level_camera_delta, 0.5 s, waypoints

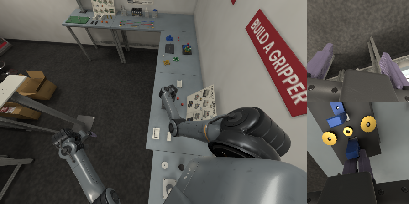R 146 881 446, 0 100 0, 96 0 -27, 9. L -440 734 74, 0 100 0, 64 0 77, 94. Base. Camera 1851, 0 89 45, 100 0 0

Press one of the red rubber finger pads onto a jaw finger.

R501495500500499500515 L500500500
